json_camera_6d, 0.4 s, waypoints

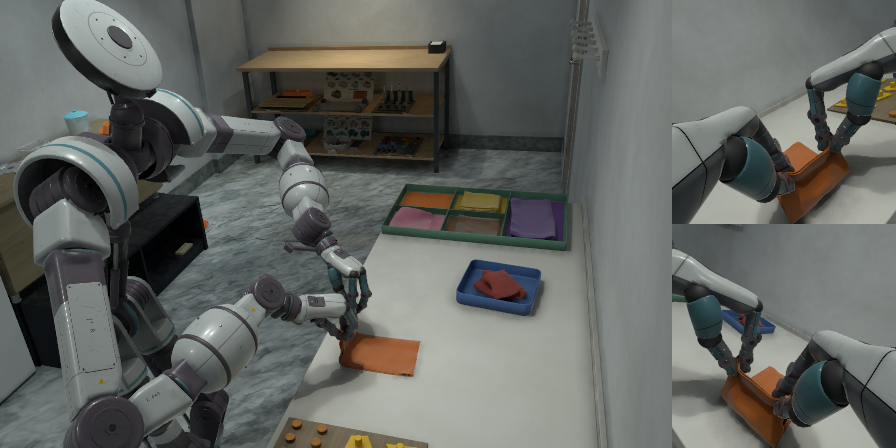R 15 267 1519, 35 69 63, 93 -36 -12, 0, tips 20 48 154, 32 63 155, 6 61 154. L 43 221 1603, 17 98 9, -75 7 66, 0, tips 21 -47 154, 29 -64 155, 6 -62 154. Base. Camera 1024, -7 -89 -45
{"right": {"position": [0.015, 0.267, 1.519], "rotation": [-0.144, -0.628, 0.765, 0.925, -0.359, -0.121], "gripper": 0.000, "thumb": [0.020, 0.048, 0.154], "index": [0.032, 0.063, 0.155], "middle": [0.006, 0.061, 0.154]}, "left": {"position": [0.043, 0.221, 1.603], "rotation": [-0.644, 0.178, -0.744, -0.746, 0.072, 0.662], "gripper": 0.000, "thumb": [0.021, -0.047, 0.154], "index": [0.029, -0.064, 0.155], "middle": [0.006, -0.062, 0.154]}, "base": [0.000, 0.000, 0.000]}

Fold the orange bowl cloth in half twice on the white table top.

{"right": {"position": [0.038, 0.263, 1.508], "rotation": [-0.114, -0.674, 0.730, 0.968, -0.241, -0.072], "gripper": 0.000, "thumb": [0.023, 0.065, 0.148], "index": [0.029, 0.050, 0.150], "middle": [0.006, 0.056, 0.152]}, "left": {"position": [0.066, 0.215, 1.593], "rotation": [-0.614, 0.134, -0.778, -0.788, -0.041, 0.614], "gripper": 0.000, "thumb": [0.023, -0.067, 0.147], "index": [0.029, -0.050, 0.150], "middle": [0.006, -0.057, 0.151]}, "base": [0.000, 0.000, 0.000]}
